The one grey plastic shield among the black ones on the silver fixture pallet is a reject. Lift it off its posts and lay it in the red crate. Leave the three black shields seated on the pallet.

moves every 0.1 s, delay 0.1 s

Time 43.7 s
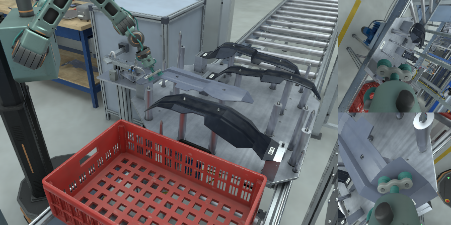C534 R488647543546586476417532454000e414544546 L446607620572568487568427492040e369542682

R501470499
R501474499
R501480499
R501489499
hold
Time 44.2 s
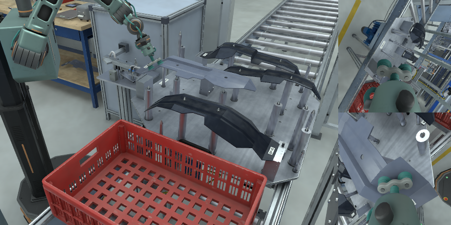C534 R488634543546586477417532454000e407538544 L446606620572568487568427492040e369542682

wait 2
R500499499500501499500
R499494493499501497500
R497485482498499494500
R495478470497498492500
R493475461497499492500
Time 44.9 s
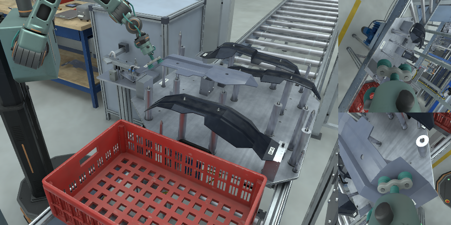C534 R488631539550583476419535452000e404535543 L446607620572568487568427492040e369542682

R493477455496499492500
R493481451496499491500e484487473
R494485449497499491500e486489469
R494489447498499493500e488492469
R493493445498499494500
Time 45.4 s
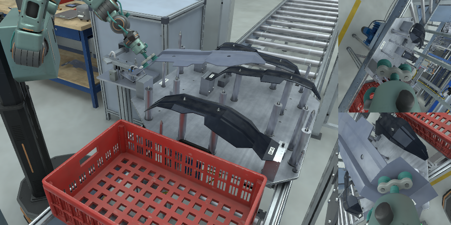C534 R484620516564572474428543445000e394528529 L446606620572568487568427493040e370542681

R493496444498500494500
R493499444499500495500e489498468
R493501445500500497500e490498481
R492504445501500498500e494499493
R492504446500500498500e497500495
